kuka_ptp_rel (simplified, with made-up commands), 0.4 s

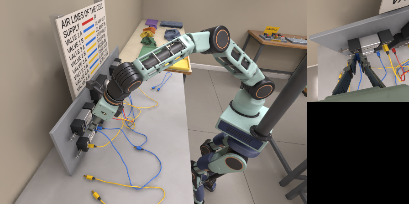R joints -47 52 34 61 -53 53 54, 435 645 203, 43 29 -85, 57 -82 1, 13. Torso joints 389. Base. Camera 3 850 692, 46 -63 -62, -76 -64 8

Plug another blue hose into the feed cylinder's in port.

PTP_REL {A1 -0.12, A2 0.82, A3 -0.41, A4 -1.37, A5 -0.38, A6 -0.42, A7 -0.44}
GRIP(7.1)
